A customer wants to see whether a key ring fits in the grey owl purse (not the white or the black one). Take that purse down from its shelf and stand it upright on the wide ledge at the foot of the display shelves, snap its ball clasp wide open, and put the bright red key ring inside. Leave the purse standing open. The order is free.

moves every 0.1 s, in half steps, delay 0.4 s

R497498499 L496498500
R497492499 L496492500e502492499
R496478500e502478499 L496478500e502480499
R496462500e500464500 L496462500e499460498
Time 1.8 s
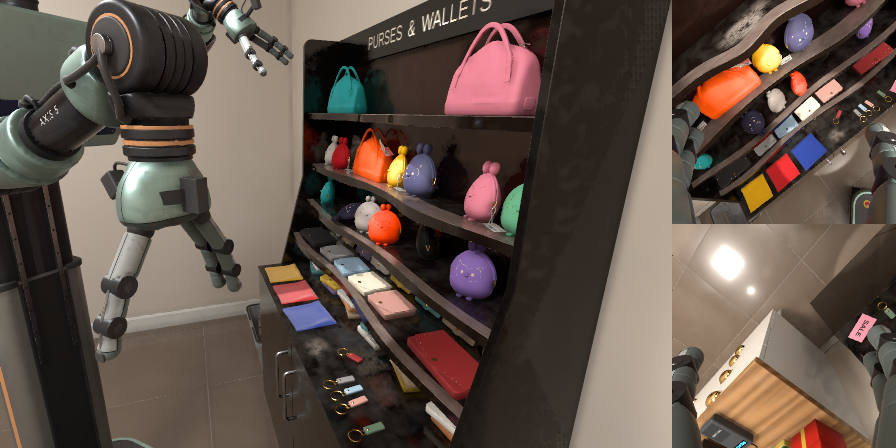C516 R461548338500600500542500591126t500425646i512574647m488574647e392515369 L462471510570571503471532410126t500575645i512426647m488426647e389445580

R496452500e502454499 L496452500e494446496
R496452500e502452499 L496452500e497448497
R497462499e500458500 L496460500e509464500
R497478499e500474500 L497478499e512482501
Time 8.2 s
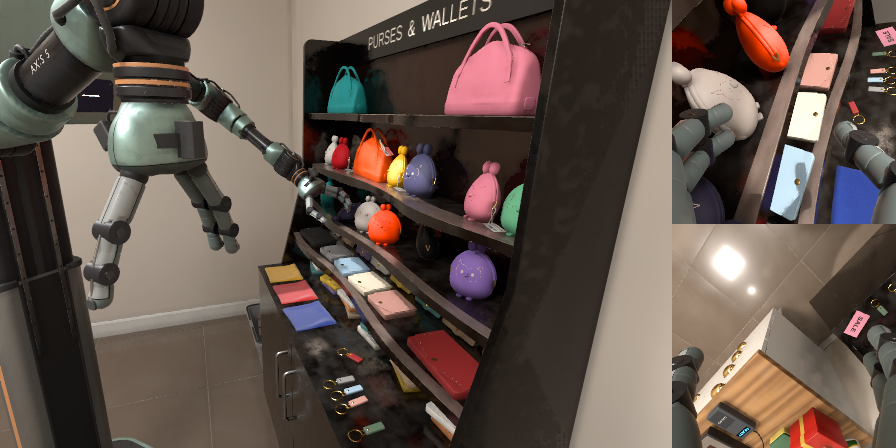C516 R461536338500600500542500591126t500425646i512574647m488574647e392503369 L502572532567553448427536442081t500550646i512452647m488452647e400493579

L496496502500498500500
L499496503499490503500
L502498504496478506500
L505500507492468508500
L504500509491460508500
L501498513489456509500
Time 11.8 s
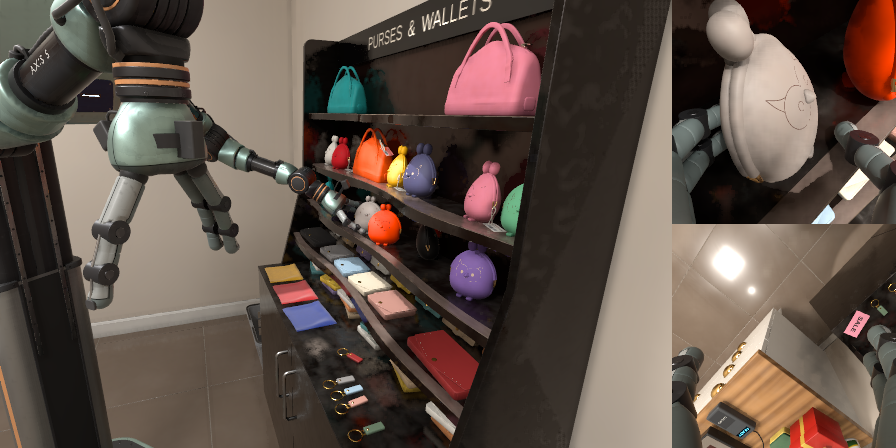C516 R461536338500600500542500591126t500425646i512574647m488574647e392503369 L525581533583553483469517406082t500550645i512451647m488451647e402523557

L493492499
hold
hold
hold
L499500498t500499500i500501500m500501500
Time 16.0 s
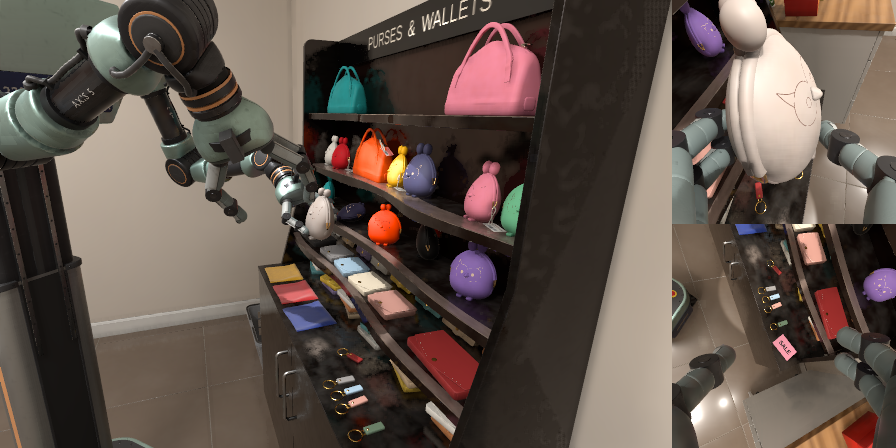C516 R480528379530579553594465498077t500454646i512548647m488548647e392508376 L491560452549554431414514450049t500534645i512464646m488471646e394542527

R507472532532522512500t500504500i500495500m500495500 L491468384500536500500
R508472527530522513500t500505500i500495500m500495500 L491470395500532500500
R505474526529520511500t500505500i500495500m500495500 L493476409498528501500
R503476521524514509500t500504500i500495500m500495500 L494482435498520501500
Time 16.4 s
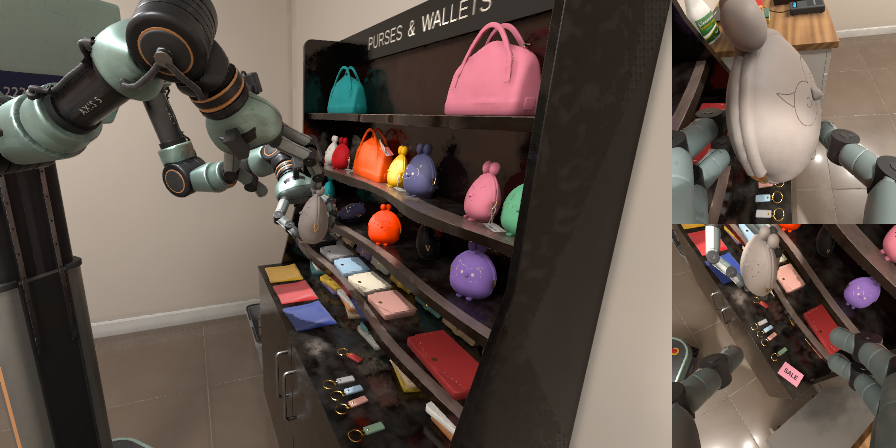C516 R484523387536568564593476472064t500460645i512541647m488541647e392509378 L489554426529552420404514474049t500534645i512464646m488471646e403542503

R500482515518510507500t500503500i500495500m500495500 L495486463499512498500
R500488511511508506500t500503500i500498500m500498500 L496492486
R500492509508504503500t500512498i500492499m500492499 L497496497
Rt500503500i500497500m500497500
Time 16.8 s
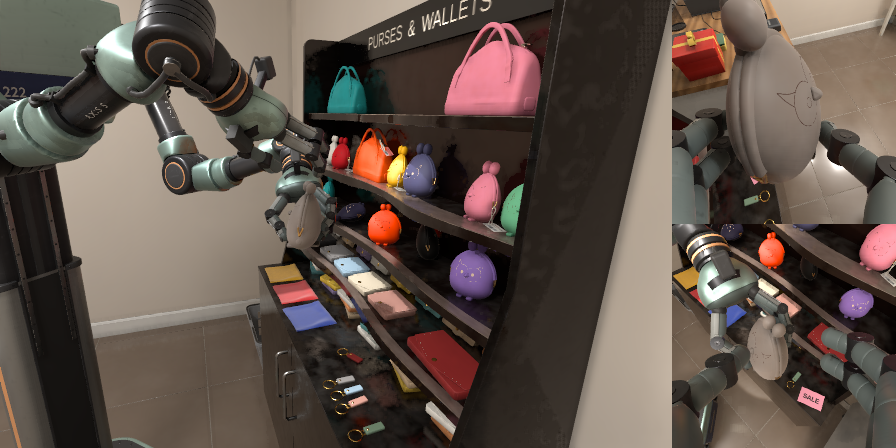C516 R486517392541557571589493455054t500465645i512536647m488536647e392510379 L487548404510552415401514496049t500534645i512464646m488471646e411536486

Rt500498500i500499500m500499500
hold
Ri500501500m500501500
hold
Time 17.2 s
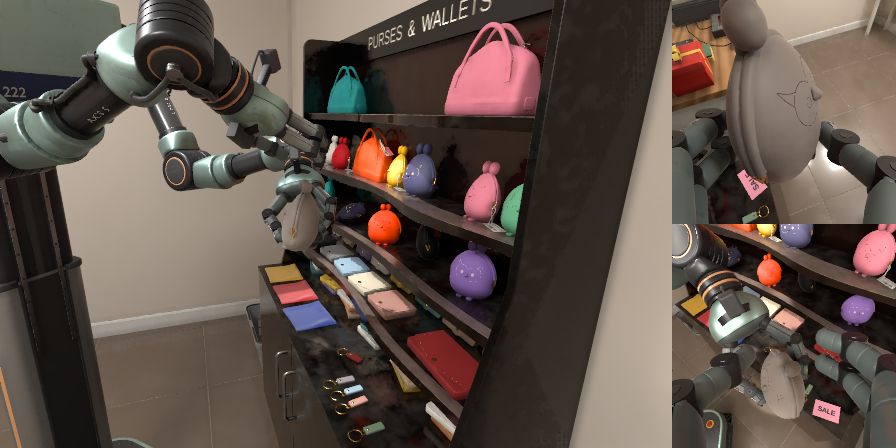C516 R487515394542553574587500451041t500472645i512531646m488531646e392510379 L487547401508552415401514499049t500533645i512464646m488471646e412535484

hold
R495496502 L499498503
R493496503
L499498503
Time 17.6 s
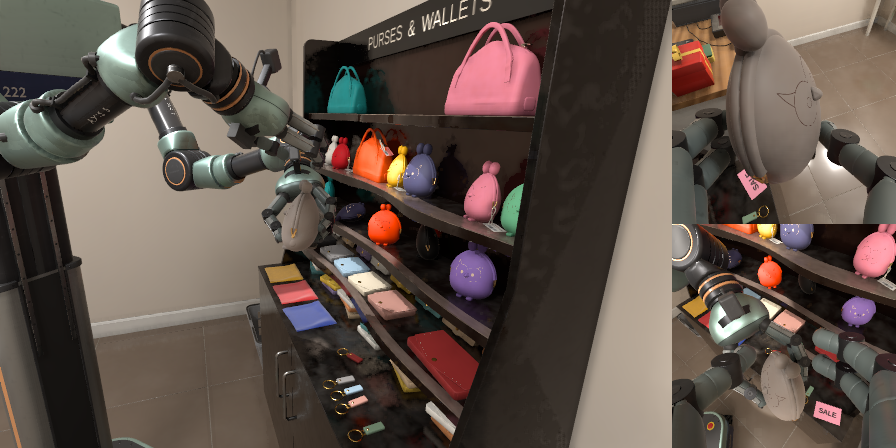C516 R487515394542553574587499451046t500468645i512531647m488531647e392510379 L487548401508552415401514499049t500533645i512464646m488471646e412535484

hold
R496496502
hold
hold
hold
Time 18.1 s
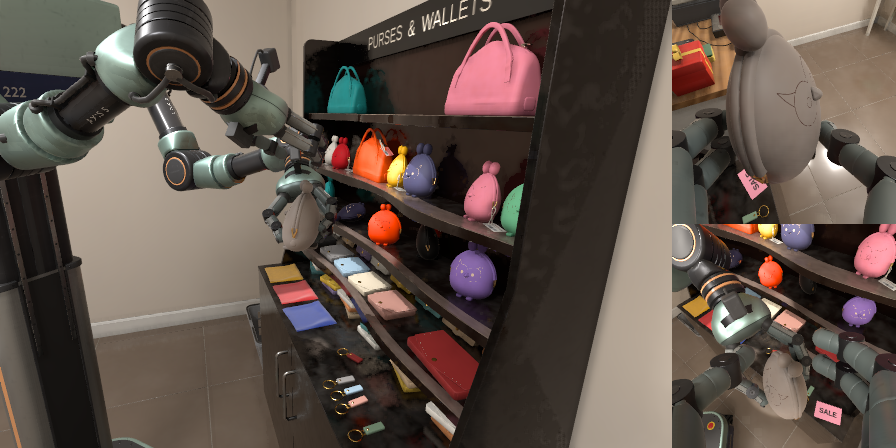C516 R486515394542553574587499451046t500468645i512531647m488531647e391511379 L487548401508552415401514499049t500533645i512464646m488471646e412535485

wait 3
R500508504500502500500
R504518509503502501500
R506528513504500500500
R506530513504500498500
R505524511504502498500
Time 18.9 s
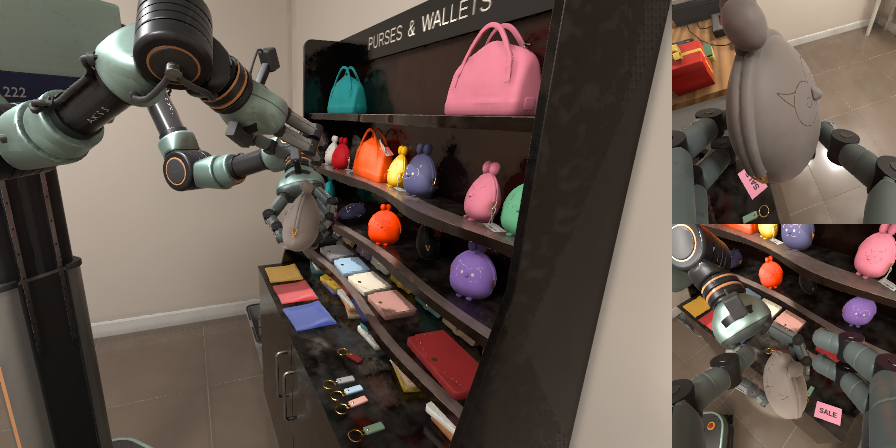C516 R486515395542553574587499451046t500468645i512531647m488531647e391511379 L487548401508552415401514499049t500533645i512464646m488471646e412535485

R501516508
R498506505
hold
hold
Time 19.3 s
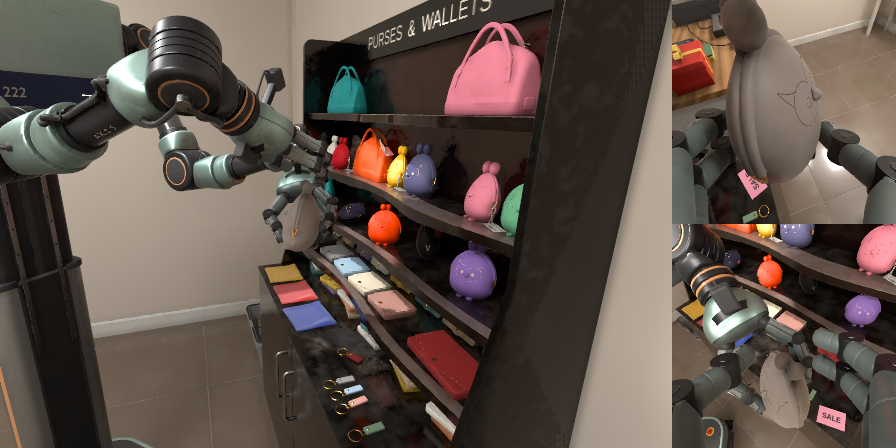C516 R488522397543550575587501450046t500468645i512531647m488531647e391512381 L487548401508552415401514499049t500533645i512464646m488471646e412535485

hold
R492504501499500498500
R485508505499502498500
R478504505
R474496505
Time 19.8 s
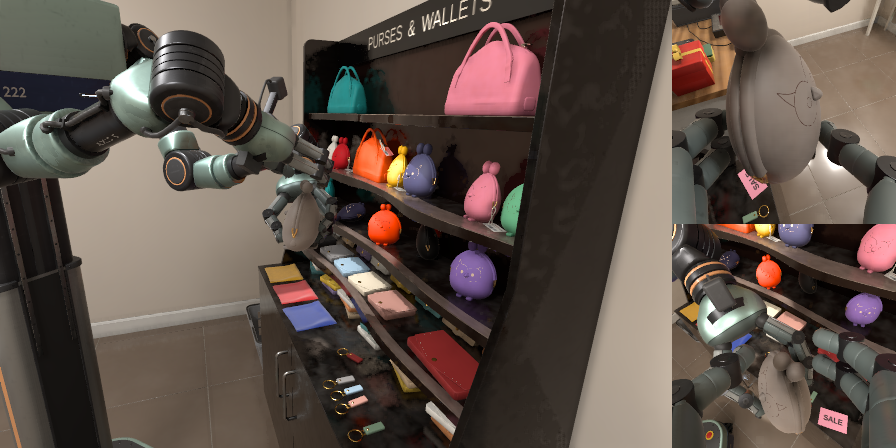C516 R488523398543550575586501450046t500468645i512531647m488531647e390513381 L487548401508552415401514499049t500533645i512464646m488471646e412535485

R467494505
R461494506
R456496508m500497500
R454500509
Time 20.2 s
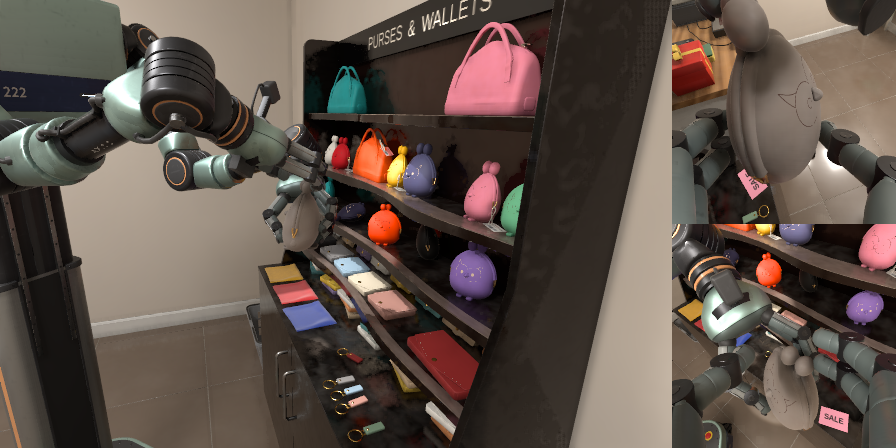C516 R485523398544550574586500449047t500468645i512531647m488533647e388517383 L487548401508552415401514499048t500534645i512465646m488472646e412535485

R456506510m500497500
R462510508m500499500
R468510507
R476508506
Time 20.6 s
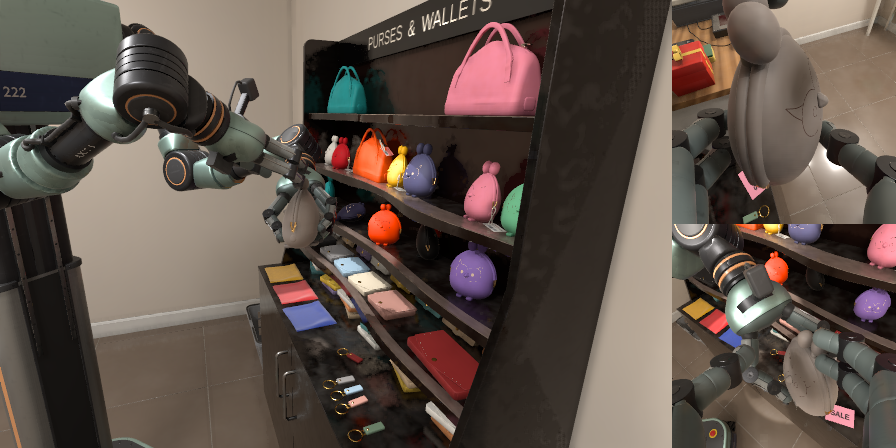C516 R477523400544550574586500449046t500468645i512531647m488531647e382523385 L487548401508551415401514499047t500533645i512465646m488472646e412535485

R486504504
R494498501
R502482499
R507464495
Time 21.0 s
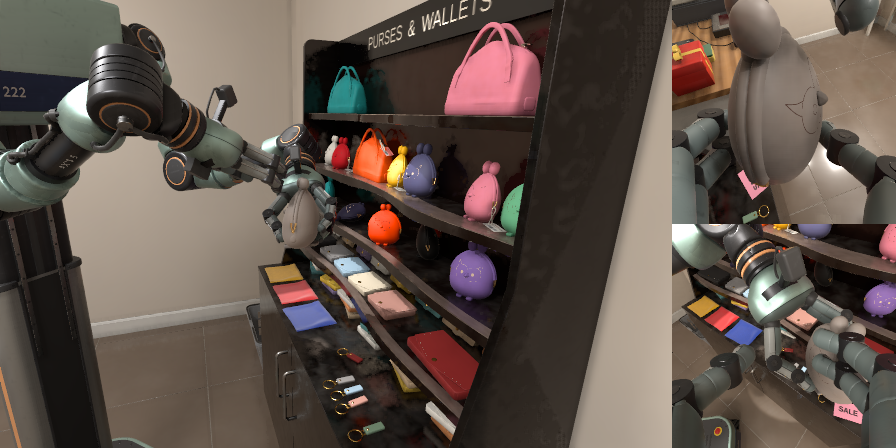C516 R470526401544550574586500449046t500468645i512531647m488531647e377528387 L487548401508552415401514499047t500533645i512465646m488472646e412535485

R500444485
R487432475
R482434473
R483446477
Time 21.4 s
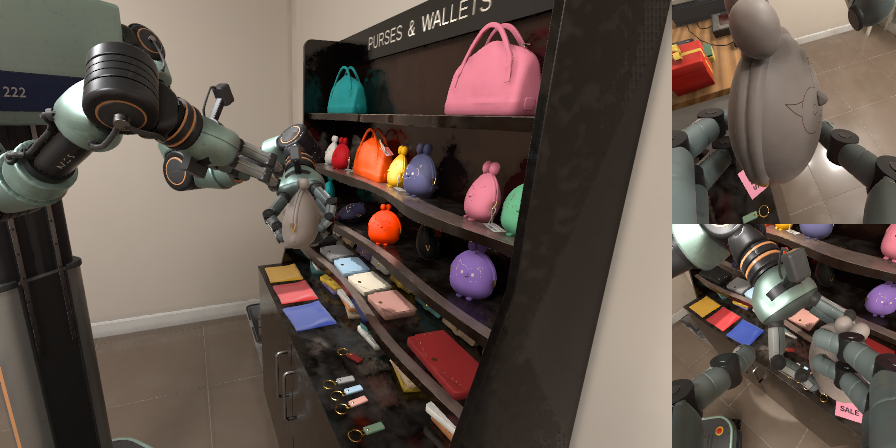C516 R471522401544550575586500449046t500468645i512531647m488531647e378527386 L487548401508552415401514499047t500533645i512465646m488472646e412535485

R490470487
R495488498
hold
hold
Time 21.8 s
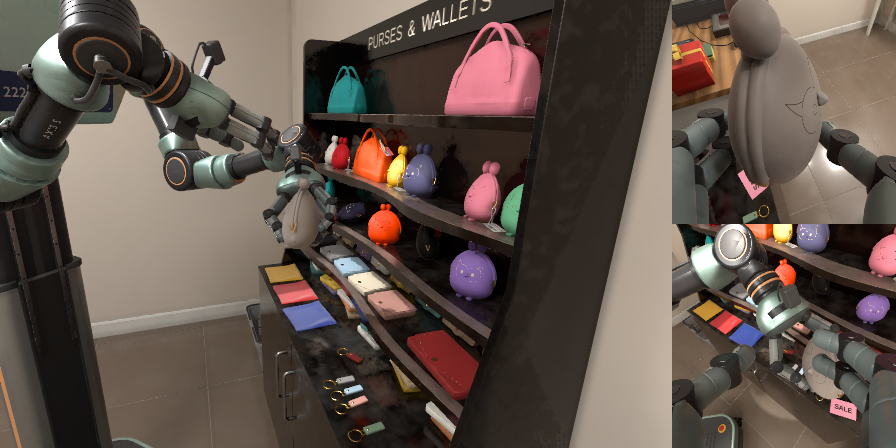C516 R468510395544550574586500449046t500468645i512531647m488531647e381523380 L487548401508552415401514499047t500533645i512465646m488472646e412535485

hold
hold
R512504503498496496500
R529508507496492495500
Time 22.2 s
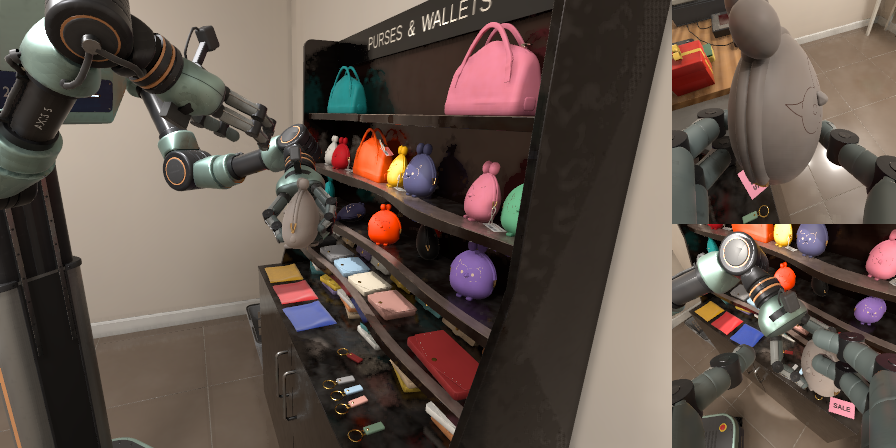C516 R468509395544550575586500449046t500468645i512531647m488531647e381522379 L487548401508552415401514499047t500533645i512465646m488472646e412535485

R549512511492486492500
R563516514490484491500
R561520515490484491500
R551522517490486493500
R531526515493492494500
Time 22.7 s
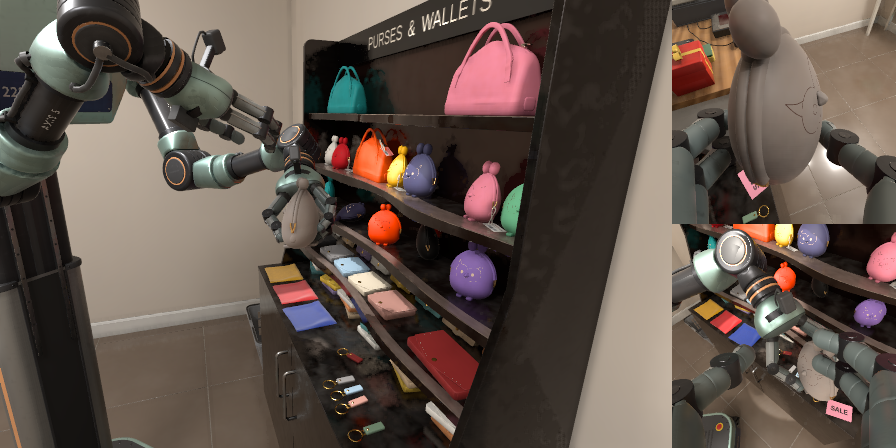C516 R472510396542550575588497453046t500468645i512531647m488531647e385518380 L487548401508552415401514499047t500533645i512465646m488472646e412535485

R512530512
R502528510
R500522509
hold
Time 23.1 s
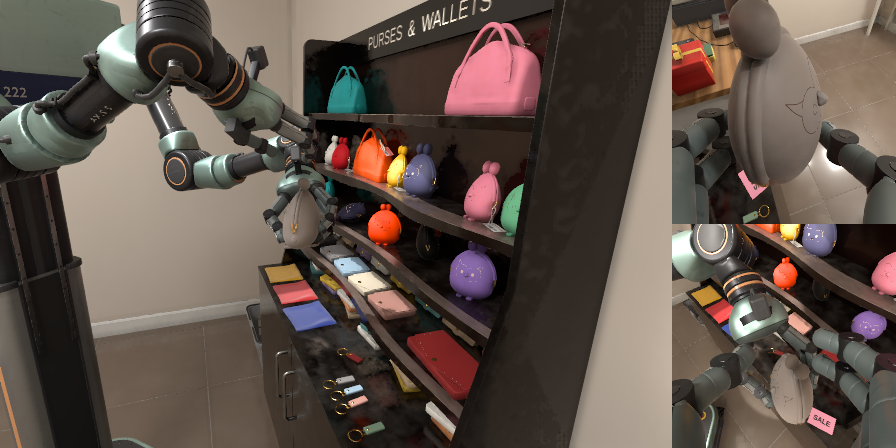C516 R484514398536553577592490463046t500468645i512531647m488531647e392510380 L488548401508552415401514499047t500533645i512465646m488472646e412535485

R499504503500500500500
hold
hold
R495508502497500499500
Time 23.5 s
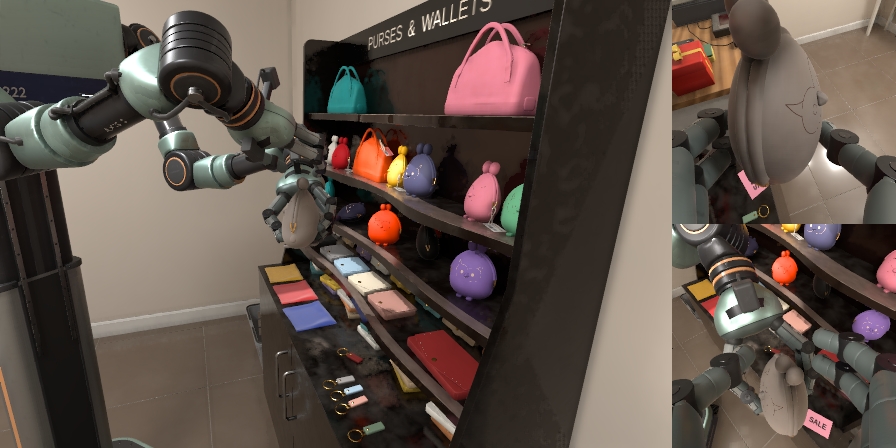C516 R486521401536554576593489464046t500468645i512531647m488531647e392510382 L487548401508552415401514499047t500533645i512465646m488472646e412535485

R493520503494502501500
R491516504
R490504502
R488498503
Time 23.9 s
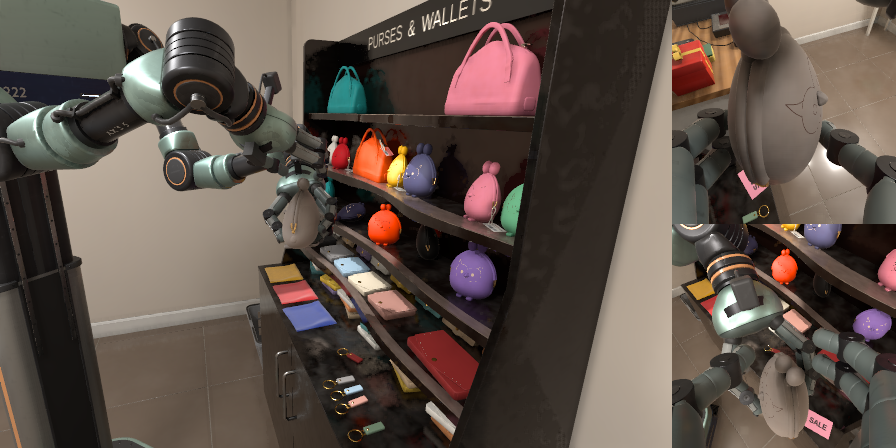C516 R487521401536554576593489464046t500468645i512531647m488531647e392511383 L487548401508552415401514499047t500533645i512465646m488472646e412535485

R486498502
R484496503
R483494501
R486494502
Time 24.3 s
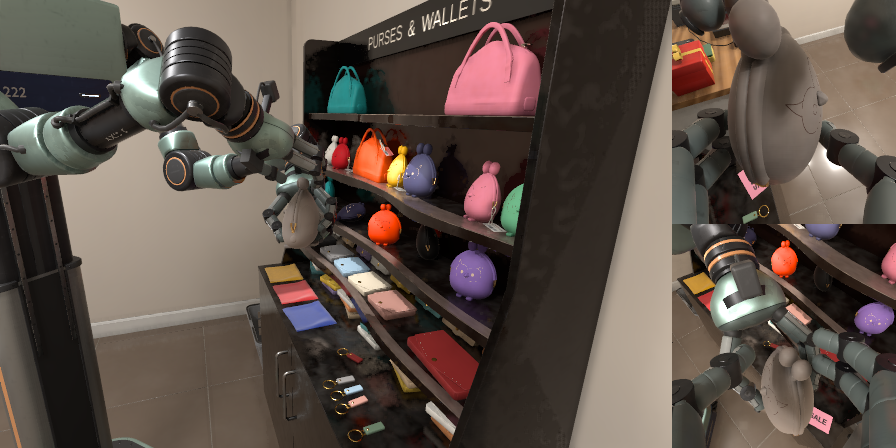C516 R485524401537556575592488464046t500468645i512531647m488531647e391513384 L487548401508552415401514499047t500533645i512465646m488472646e412535485

R487496501m500497499
R490496502m500496499
Rm500495498
Rm500495499
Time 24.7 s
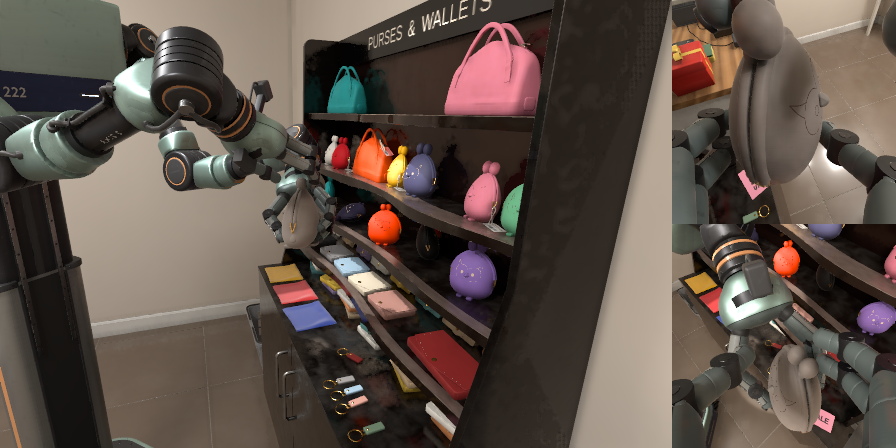C516 R483524401537556574592488464047t500468645i512531647m488534647e389515384 L487548401508551415401515499047t500533645i512466646m488472646e412535485

Rm500499500 Lt500479495i500517496
R496498500m500501501
R488496497498498496500
R478496494498496495500
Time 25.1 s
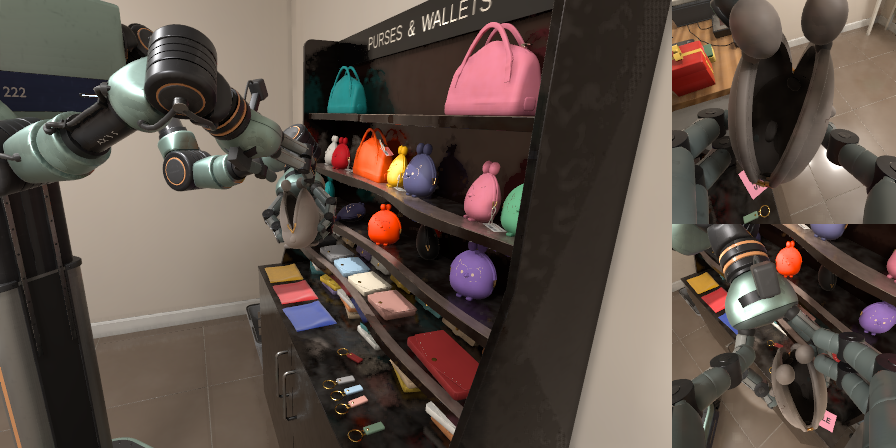C516 R482524401536556575592488464046t500468645i512531647m488531646e389516385 L487548401508552415401515499047t500533645i512466646m488472646e412535485

R467500499
R461502506
R463506510
R468508512
